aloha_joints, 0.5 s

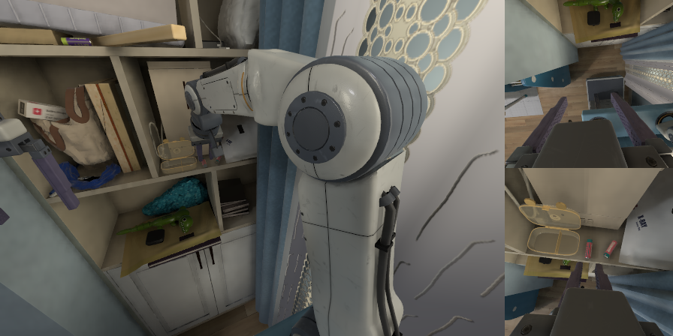R joints -15 8 93 -10 47 17, 774 -86 58, 55 2 -84, 3 -100 0, 22. L joints 5 -5 88 0 97 -5, 572 211 119, 0 0 -100, 0 -100 0, 80. Torso joints 760. Camera 244 -34 324, 79 -32 -52, -37 -93 0
[0.089, -0.083, 1.528, 0.000, 1.696, -0.089, 1.00, -0.257, 0.137, 1.622, -0.168, 0.820, 0.302, 0.28, 0.760]

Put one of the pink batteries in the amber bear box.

[0.089, -0.083, 1.528, 0.000, 1.697, -0.089, 1.00, -0.256, 0.169, 1.590, -0.179, 0.795, 0.308, 0.28, 0.760]
